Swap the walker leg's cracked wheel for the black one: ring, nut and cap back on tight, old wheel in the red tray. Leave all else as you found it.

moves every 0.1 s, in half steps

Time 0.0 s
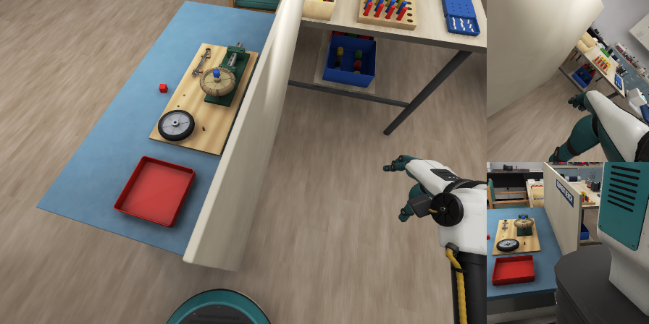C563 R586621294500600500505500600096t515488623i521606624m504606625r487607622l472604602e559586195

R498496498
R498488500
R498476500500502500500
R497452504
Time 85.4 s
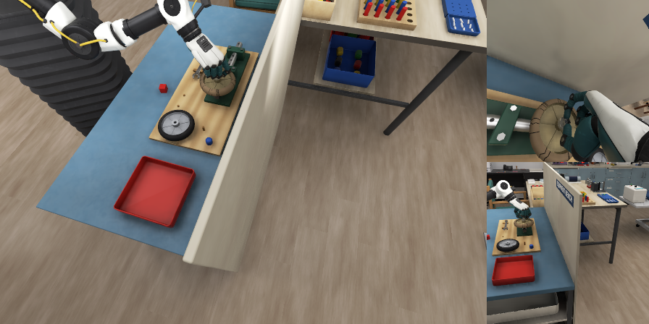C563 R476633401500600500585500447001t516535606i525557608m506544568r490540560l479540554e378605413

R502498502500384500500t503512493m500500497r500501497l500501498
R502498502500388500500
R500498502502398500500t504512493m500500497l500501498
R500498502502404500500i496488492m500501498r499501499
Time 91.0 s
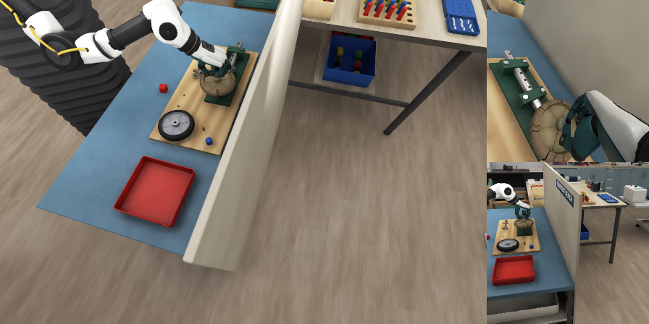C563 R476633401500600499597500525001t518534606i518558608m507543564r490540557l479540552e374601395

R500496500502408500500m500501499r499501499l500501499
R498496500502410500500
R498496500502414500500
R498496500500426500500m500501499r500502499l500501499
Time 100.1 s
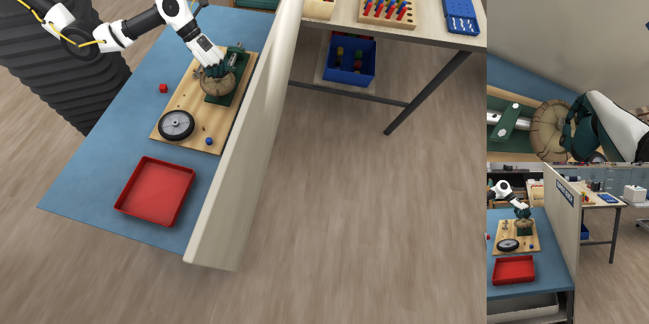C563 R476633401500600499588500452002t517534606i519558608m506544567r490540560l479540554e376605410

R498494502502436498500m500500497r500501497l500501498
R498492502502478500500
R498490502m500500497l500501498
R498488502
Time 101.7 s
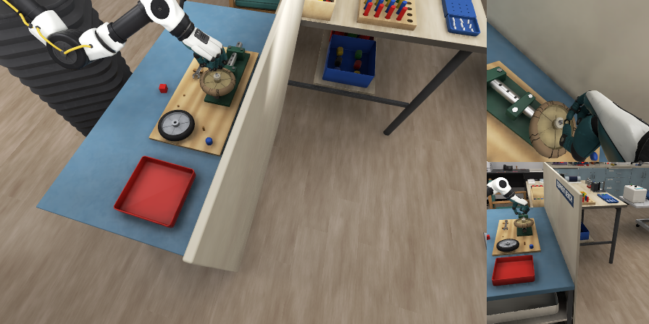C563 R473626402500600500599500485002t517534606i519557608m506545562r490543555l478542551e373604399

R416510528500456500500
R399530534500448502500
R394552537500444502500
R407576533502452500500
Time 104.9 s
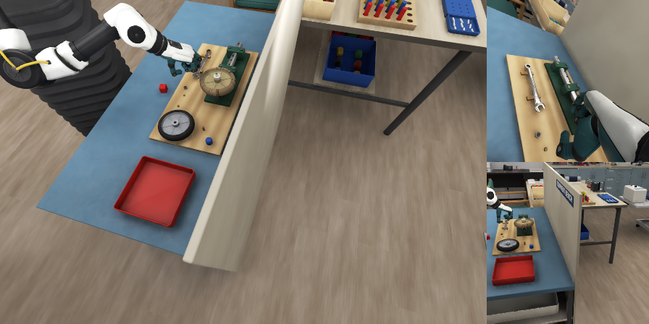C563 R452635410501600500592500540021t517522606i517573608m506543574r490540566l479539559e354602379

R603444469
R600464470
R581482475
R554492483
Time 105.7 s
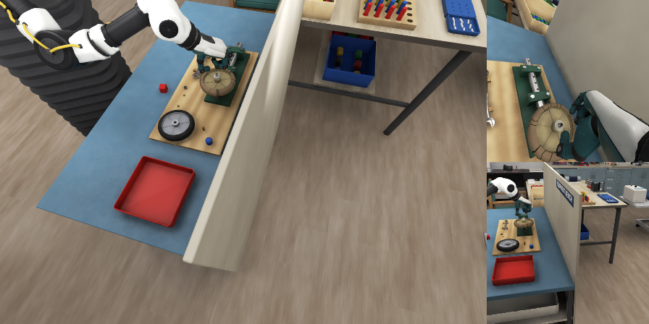C563 R476626401500600500592500540021t517522606i517573608m506543574r490540566l479539559e377596389

hold
R500506502
R500516502
R498524502
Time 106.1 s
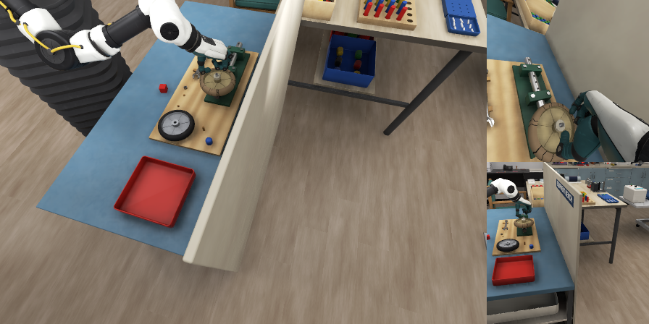C563 R476628402500600500592500540021t517522606i517573608m506543574r490540566l479539559e377597390

R498524502
R498522500
R498516502
R498512502
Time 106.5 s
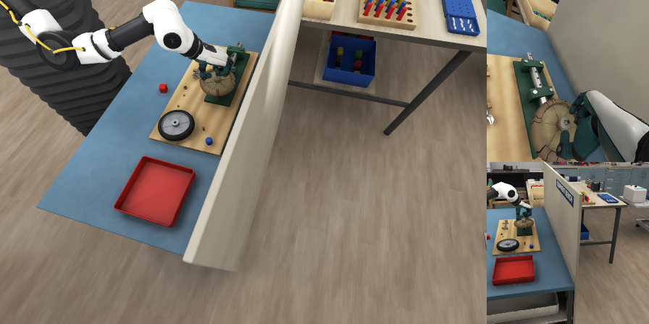C563 R476634401500600500592500540021t517522606i517573608m506543574r490540566l479539559e376598391

R496508501
R496504501
R498498502
hold
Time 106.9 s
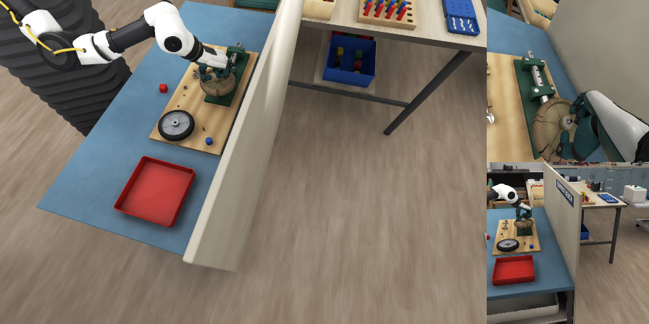C563 R476635401500600500592500540021t517522606i517573608m506543574r490540566l479539559e376599392

hold
Rt501505500i501495500
hold
Rt500504500i500495500
Ri500495500
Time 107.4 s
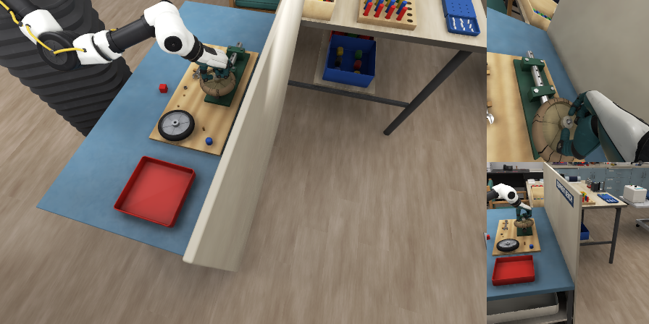C563 R476635401500600500592500540014t518526606i517568608m506543574r490540566l479539559e376599392

Rt500501500i501495500
Rt500502500i501495500
Rt500503500i500495500
Rt500504500i500500499
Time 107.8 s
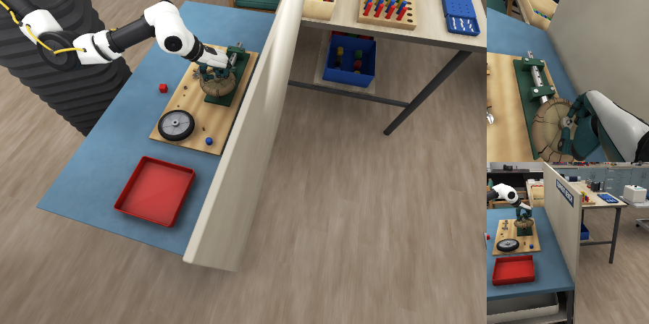C563 R476635402500600500592500540009t517528607i518563609m506543574r490540566l479539559e376598392

Rt500501499i500498498
Rt500502498i501495497m500500498r500500497l500500498
Rt500503498i501493497m500500497
R498494502i501494498m500500497r500500497l501500497
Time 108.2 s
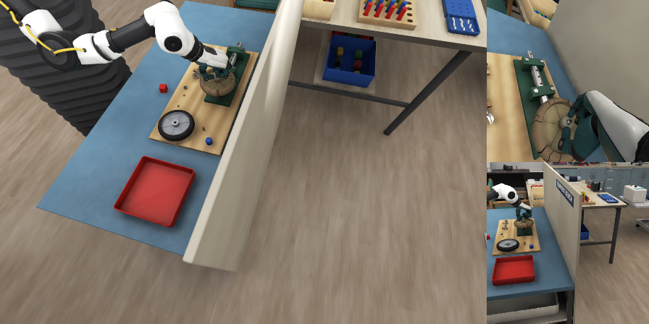C563 R476635401500600500592500540009t517529606i518563608m506543571r490540563l478540557e376598392

R498490502t500504499i501493498m500500497r500500497
R498486502m500500497r500500497l501501498
R498484502m500500497r500500497l500500498
R498480502
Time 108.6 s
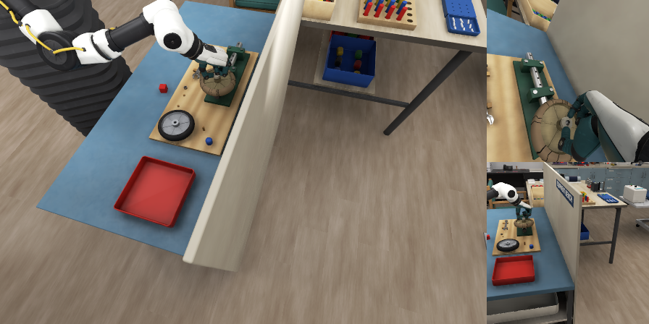C563 R476633401500600500592500540009t517529607i518563608m506543568r490540560l479540555e376598391

R498478502m500500497r500501497l500500498
R498476502
R498476500t500504497m500500497l500501498
R498478500m500501498r499501498l500501498
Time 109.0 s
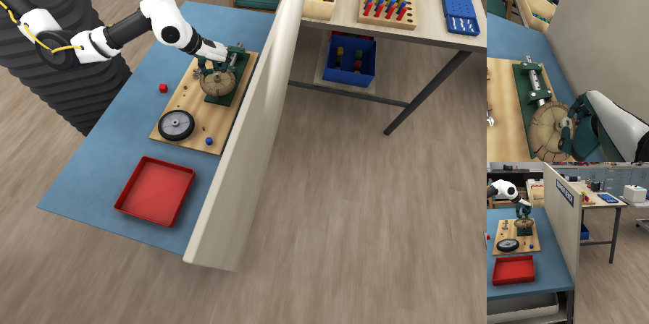C563 R476629401500600500592500540009t517529607i518563608m506543564r490541558l479541552e376597390

R498480502
R498486502
Rm500501499r500502499l500501499
hold
hold
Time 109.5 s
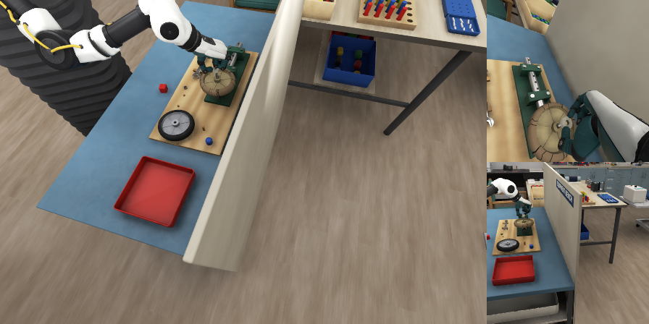C563 R476627401500600500592500540009t517529607i518563609m506545563r490543556l478542551e377596390

R484492499500506500500
R466490496500516500500
R435496491500530500500
R407506488500542500500
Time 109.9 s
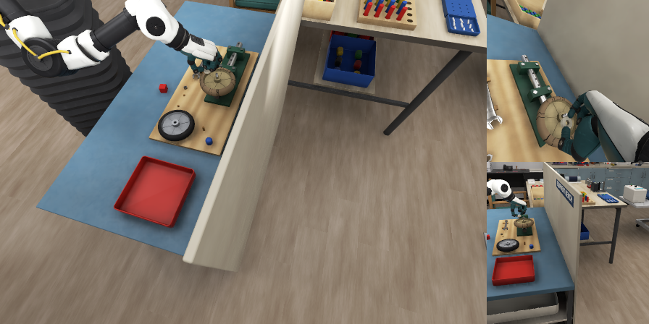C563 R467627400500600500597500525009t517529607i518563609m506545563r490543556l478542551e369598384

R389524487500548500500
R385544487500552500500
R398570489502548502500
R418590492502540502500
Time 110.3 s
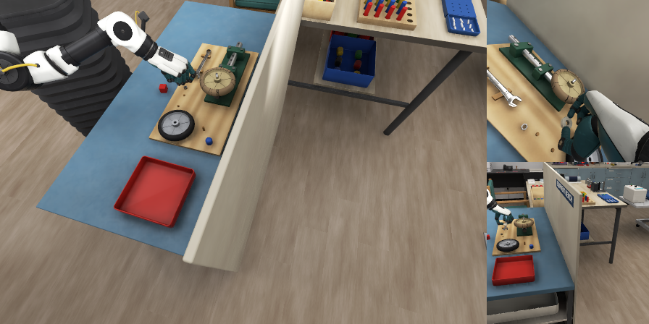C563 R445639397500600500599500490009t517529607i518563609m506545563r490543556l478542551e346601374

R448594495500526502500
R472586497498514500500
R490562500
R496538501
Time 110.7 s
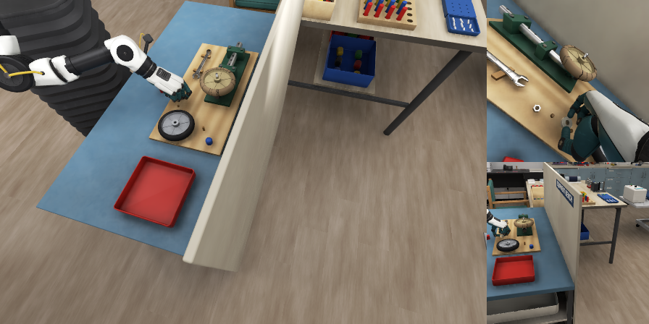C563 R439655397500600500598500481009t517529607i518563609m506545563r490543556l478542551e336608382

R500522502
R500514502
hold
hold
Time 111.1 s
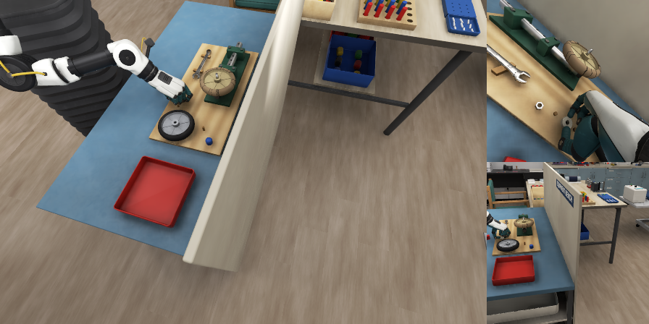C563 R439658397500600500598500481009t517530606i518563609m506545563r490543556l478542551e336610385

Rt500503498i501495497
Rt500501499i500498499
Rt500499500i500501500
Rt500496500i500503500
Rt499494500i499505500
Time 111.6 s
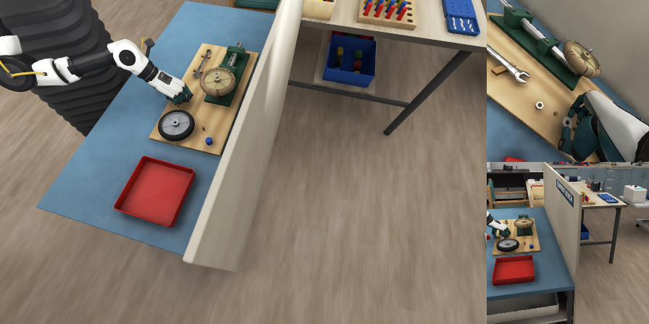C563 R439658397500600500598500481011t517528606i518565609m506545563r490543556l478542551e336610385

Rt499492500i499509499m500499505r500498504l500498504
Rt499495500i499506499m500499506l500499503
Rt500498500m500500506r500498507l501498506
R500496502m500500506r500500504l501500503
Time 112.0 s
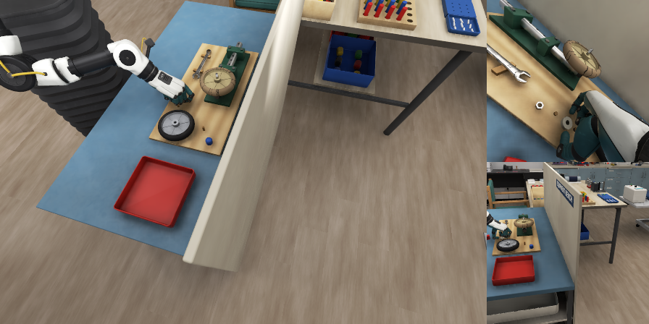C563 R439658397500600500598500481022t516521606i517572608m506544569r490541560l478540555e336610385

R500486502m500499505r500500504l500500503
R500472502l500500502
R502454502m500500502r500500502
R506438503r500500502
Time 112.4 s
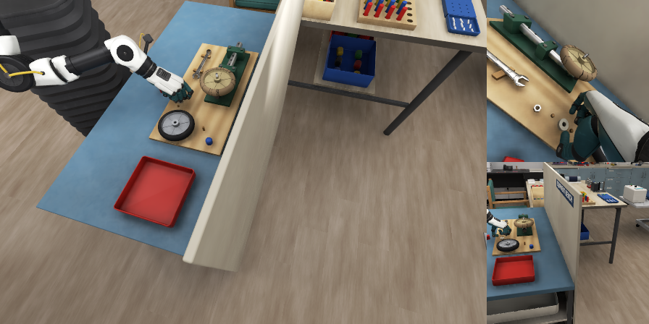C563 R439653397501600500598499481021t517521606i517572608m506543574r490541564l478540558e337608382

R519418505l501500501
R537406508r500499501
R561410512l500499501
R581422514l500499501
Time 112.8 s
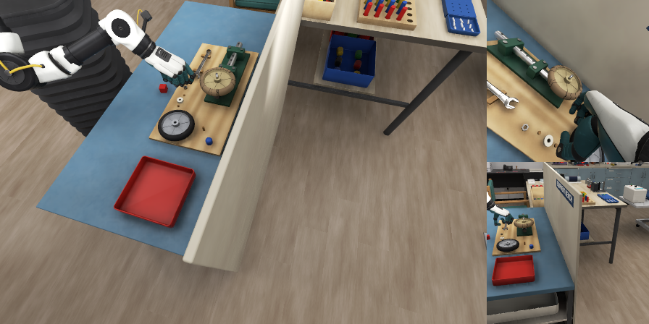C563 R447635398501600500598499481021t517521606i517572608m506544574r490540566l479539559e347604379

R597440516
R603454517
R592472520
R576482517
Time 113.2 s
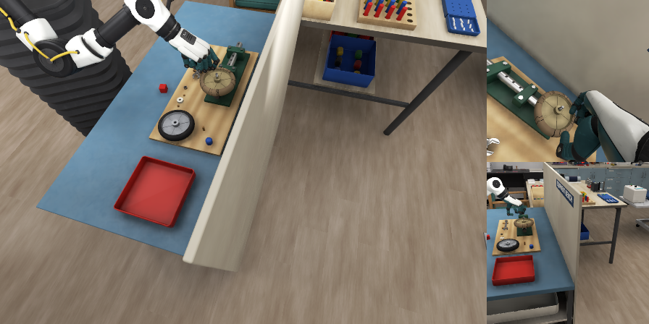C563 R468625401500600500598500481021t517521606i517572608m506544574r490540566l479539560e369605395

R553492511
R532496505
R512498502
hold
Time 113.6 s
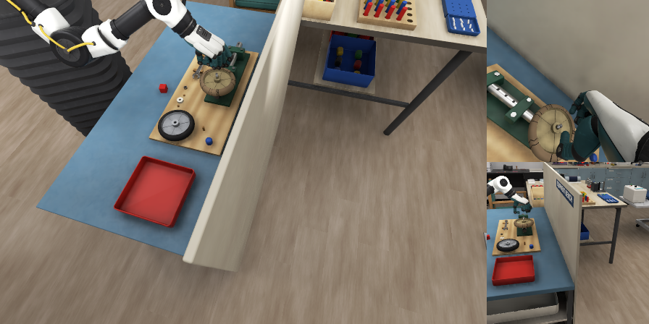C563 R476625402500600500598500481021t517521606i517572608m506544574r490540566l479539560e376603402

hold
R498496502
hold
Rt501498504i500503506m500500504
Rt501490513i501514515m499504522
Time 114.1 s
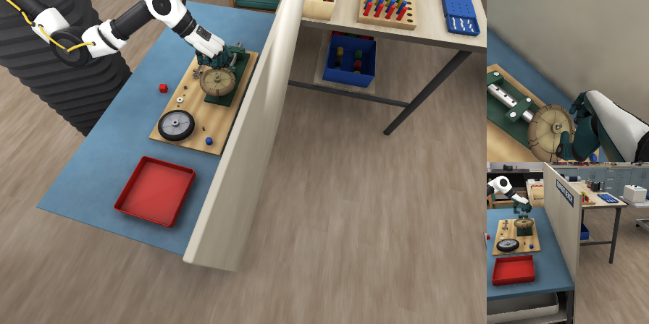C563 R476625402500600500598500481022t517521607i516573610m506543575r490540566l479539560e376603402

Rt502478517i504525516m498527543
Rt498471511i506526508m500552543
Rt498479504i505514502m501555525
Ri504504500m502532506
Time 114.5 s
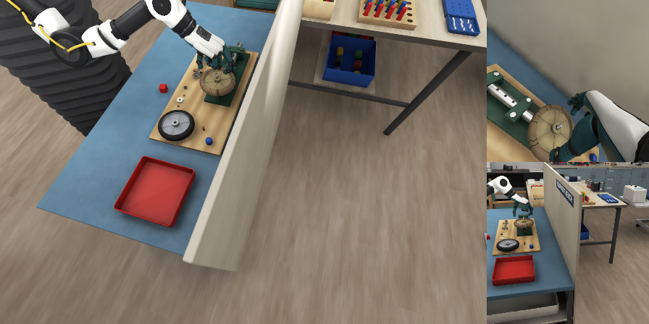C563 R476625402500600500598500481090t516492624i522603625m505591626r490540566l479539560e376603402

Rt499496499i502503500m501515500
hold
Rm500504500
hold
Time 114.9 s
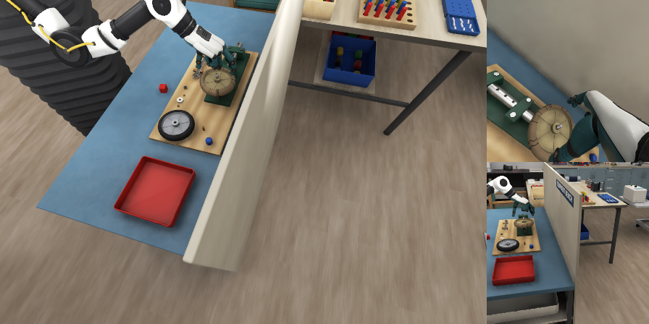C563 R476625402500600500598500481096t515488623i524604625m506606625r490540566l479539560e376603402

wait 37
Rt500502501i500499501m500499500
Rt500517502i500488501m500488500
hold
Rt500512500i500489500m500489500
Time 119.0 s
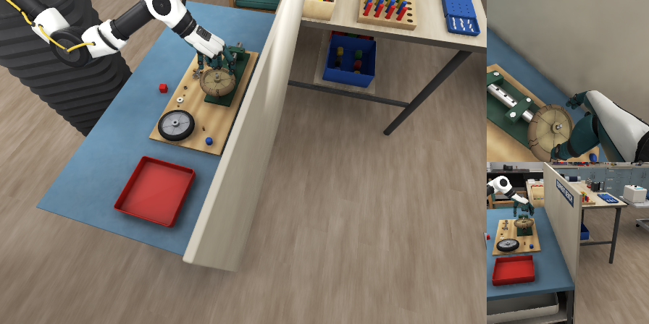C563 R476625402500600500598500481078t515502625i523594626m506597625r490540566l479539560e376603402

Rt500508499i500491499m500488500
Rt500510500i500490500m500488500
Rt500512500i500489500m500488500
Rt500501500i500499500m500499500
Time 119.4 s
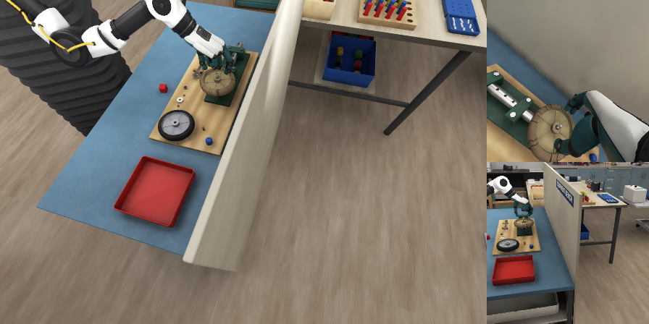C563 R476625402500600500598500481053t515513625i523581626m506582626r490540566l479539560e376603402

Rt500504499i500498499m500498499r500500499l500500499
Rt500502500i500495500m500495500r500501500l501500500
Rt500504500i500495500m500495500r500500501
Rt500503500i500496500m500495500r500500501
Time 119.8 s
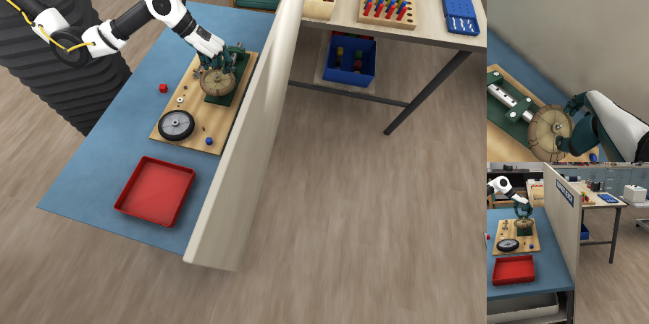C563 R476625402500600500598500481045t515517624i523577625m506578625r490540566l479539560e376603402

Rt500504500m500499500r500500499
Rt500508499i500497500m500497499r500500497l500500498
Rt500502500i500499500m500498500r500500499l499500500
R498504502t500498500m500499500r500500501
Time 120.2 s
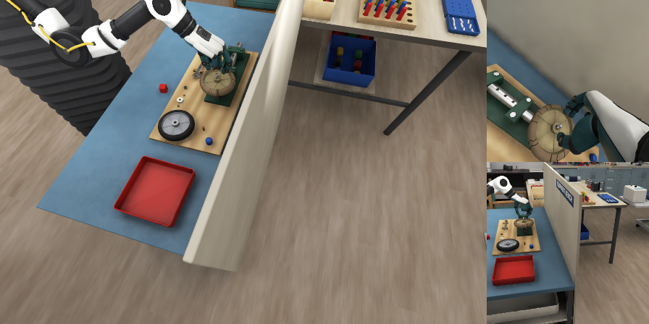C563 R476625402500600500598500481036t516523624i523574625m506575625r490540565l479539559e376603402

R498514502i500501500l500500501
R498522502m500501500
R498522502
R498522502
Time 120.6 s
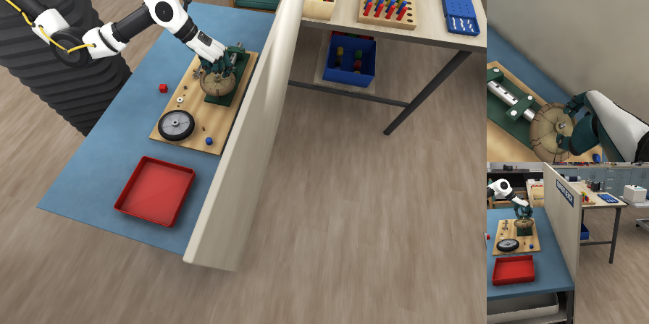C563 R476629402500600500598500481041t515519624i523575625m506575625r490540566l479539560e375604403

R496522499
R496518499
R498516502
R500510502
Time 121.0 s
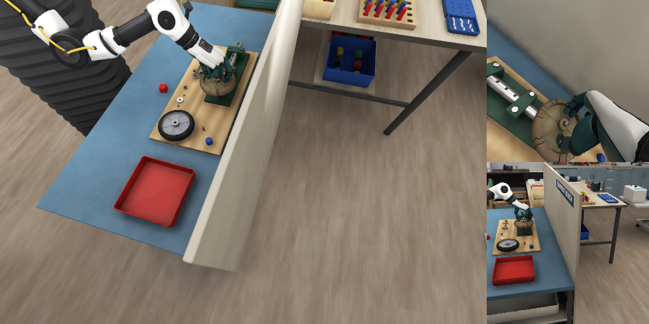C563 R476634402500600500598500481041t515519624i523575625m506575625r490540566l479539560e374605403

R498502502
hold
hold
Rt500501500i500499500m500499500
Rt500505500i500495500m500495500
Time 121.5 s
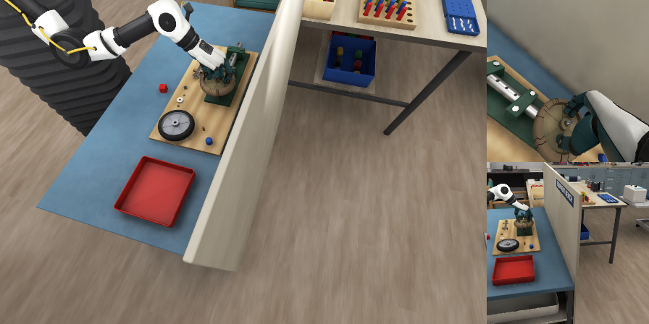C563 R476635402500600500598500481040t515519624i523574625m506575625r490540566l479539560e374605403

hold
Ri500495500m500495500
Rt500504500i500495500m500496500
Ri500495500m500496500
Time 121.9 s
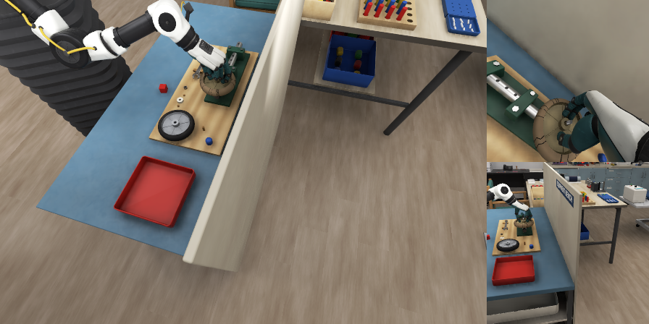C563 R476635402500600500598500481028t515524624i523567625m506568625r490540566l479539560e374605403

Rt500504500i500495500m500496500
Rt500504500i500495500m500496500
Rt499504500i500495500m500495500
Rt499504500i500497500m500495500
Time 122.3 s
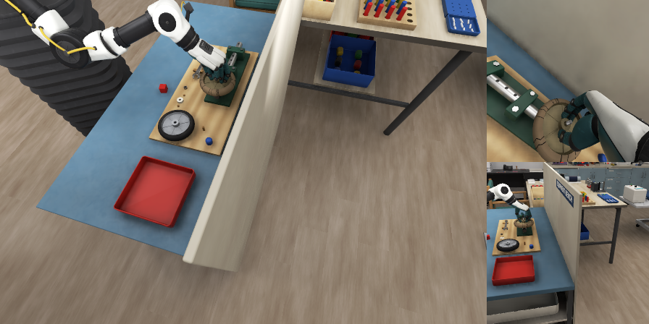C563 R476635402500600500598500481020t515528625i524562626m506563625r490540566l479539560e374605403

Rt499500500i500501500m500495500
R498494502t500502499i500498499m500500499
R498488500t501511497i499493498m500497498r500500498l500501499
R498480500t502518495i499490498m500493497r500500497l501500497
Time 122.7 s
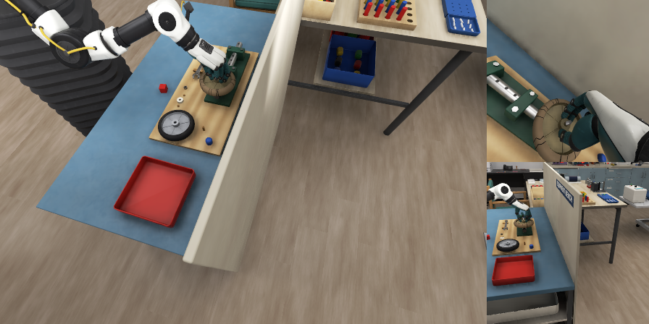C563 R476634402500600500598500481017t515529624i524561625m506562625r490540565l479539559e374605403

R498470502r500500497l501500497
R498462502t501517495i498491497m500492497r500500497l501501497
R498458502t502519494i498489496m499491496r500500497l501500497
R498454502r500500497l500500498
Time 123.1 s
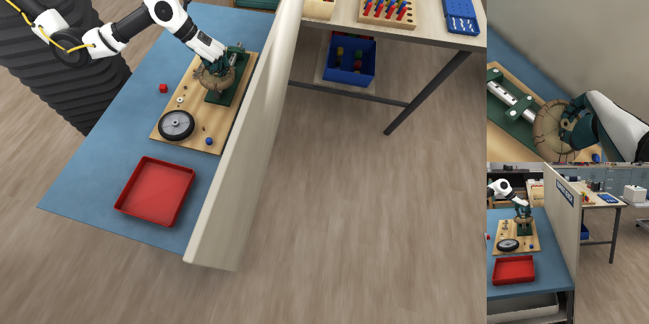C563 R476627402500600500598500481015t515530624i524561626m506561625r490540561l479539555e375604402

R498454502t502520493r500500497l500500498
R500456500r500500497l500500498
R500462502
R498472502r500501498l500501498
